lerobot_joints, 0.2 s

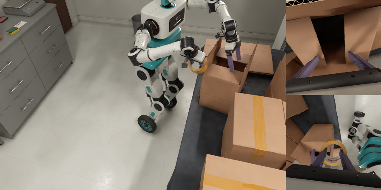R joints 102 66 -75 82 -55 102 122, 457 -308 397, 1 57 -82, -100 5 2, 52. L joints 108 -11 -103 46 -83 81 -119, 610 -70 298, 34 3 -94, -7 100 0, 128. Torso joints 355. Base. Camera 861 -1326 1248, -44 54 -71, 81 58 -6
{"right_j1.pos": 101.9, "right_j2.pos": 65.6, "right_j3.pos": -74.8, "right_j4.pos": 81.6, "right_j5.pos": -54.8, "right_j6.pos": 101.7, "right_j7.pos": 121.8, "right_grip.pos": 41, "left_j1.pos": 108.1, "left_j2.pos": -11.5, "left_j3.pos": -103.1, "left_j4.pos": 46.0, "left_j5.pos": -83.4, "left_j6.pos": 80.8, "left_j7.pos": -118.9, "left_grip.pos": 100, "t1.pos": 355.4, "forward.pos": 0.0, "left.pos": 0.0, "turn_left.pos": 0.0}

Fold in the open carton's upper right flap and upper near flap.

{"right_j1.pos": 101.8, "right_j2.pos": 69.4, "right_j3.pos": -73.8, "right_j4.pos": 92.0, "right_j5.pos": -52.7, "right_j6.pos": 100.5, "right_j7.pos": 126.3, "right_grip.pos": 63, "left_j1.pos": 108.0, "left_j2.pos": -11.5, "left_j3.pos": -103.1, "left_j4.pos": 46.0, "left_j5.pos": -83.4, "left_j6.pos": 80.8, "left_j7.pos": -118.9, "left_grip.pos": 100, "t1.pos": 355.5, "forward.pos": 0.1, "left.pos": 0.0, "turn_left.pos": 0.0}
